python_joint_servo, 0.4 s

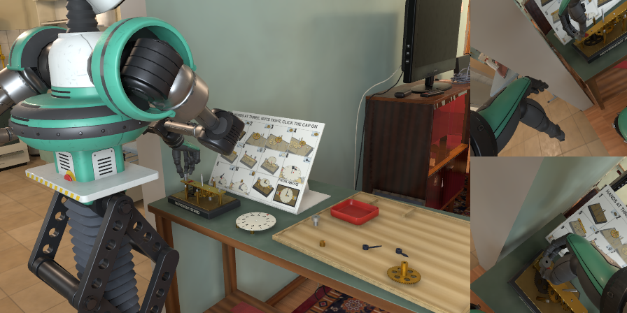R joints 53 -5 -87 76 16 -74 72, 412 199 921, 1 0 -100, 96 27 1, 22, tips 16 28 124, 24 65 126, 6 65 125, -10 40 66, -21 39 59. L joints -57 20 37 138 45 -54 -8, 229 382 941, 0 1 -100, -100 0 0, 96, tips 15 12 123, 21 -106 124, 4 -106 125, -13 -107 122, -28 -104 102. Torso joints 397. Base. Camera -470 -890 1390, 69 66 -29, 68 -73 -5
right.servo_j([0.921, -0.096, -1.512, 1.333, 0.279, -1.286, 1.258])
right.gripper.move(0.022)
right.move_thumb(0.016, 0.028, 0.124)
right.move_index(0.024, 0.065, 0.126)
right.move_middle(0.006, 0.065, 0.125)
right.move_ring(-0.010, 0.040, 0.066)
right.move_little(-0.021, 0.039, 0.059)
left.servo_j([-0.989, 0.353, 0.641, 2.416, 0.790, -0.935, -0.139])
left.gripper.move(0.096)
left.move_thumb(0.015, 0.012, 0.123)
left.move_index(0.021, -0.106, 0.124)
left.move_middle(0.004, -0.106, 0.125)
left.move_ring(-0.013, -0.107, 0.122)
left.move_little(-0.028, -0.104, 0.102)
torso.move(0.397)
base.move(0.000, 0.000, 0.000)

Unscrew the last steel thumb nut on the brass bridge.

right.servo_j([0.921, -0.096, -1.513, 1.334, 0.279, -1.287, 1.258])
right.gripper.move(0.001)
right.move_thumb(0.018, 0.053, 0.116)
right.move_index(0.022, 0.053, 0.121)
right.move_middle(0.005, 0.051, 0.120)
right.move_ring(-0.010, 0.040, 0.063)
right.move_little(-0.021, 0.039, 0.057)
